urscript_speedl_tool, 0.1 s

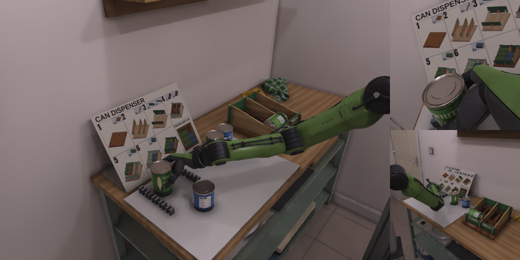R -130 673 791, -68 62 -40, -51 0 86, 67, tips 15 7 125, 23 88 126, 6 89 125, -10 38 58. Base. Camera 1541, -1 52 86, 100 2 0

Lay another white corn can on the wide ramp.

speedl(in_tool([0.045, -0.003, -0.032, 0.00, 0.00, 0.00]), a=5)
rq_move(117)
set_thumb([0.000, 0.000, 0.000])
set_index([0.000, 0.000, 0.000])
set_middle([0.000, 0.000, 0.000])
set_ring([0.000, 0.000, 0.000])
set_base([0.000, 0.000, 0.00])
